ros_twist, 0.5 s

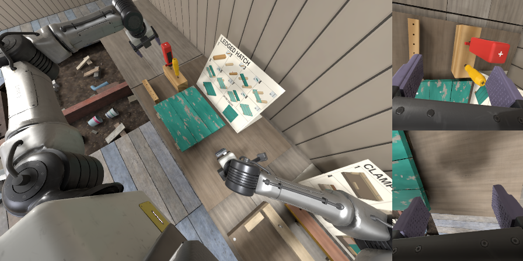R 337 -6 192, 25 19 -95, -24 -94 -25, 94. L 505 602 291, 30 24 -92, 93 -30 23, 94. Base. Head 41 68. Camera 203 38 710, 28 25 -93, 66 -75 0

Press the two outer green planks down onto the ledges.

right_twist: {linear: {x: 0.074, y: 0.045, z: -0.045}, angular: {x: 0.03, y: -0.04, z: 0.03}}
right_gripper: {position: 0.054}
left_twist: {linear: {x: -0.036, y: -0.052, z: -0.080}, angular: {x: -0.13, y: 0.14, z: 0.00}}
left_gripper: {position: 0.054}
cmd_vel: {linear: {x: 0.000, y: 0.000}, angular: {z: 0.000}}
head: {pan: 0.00, tilt: 0.00}
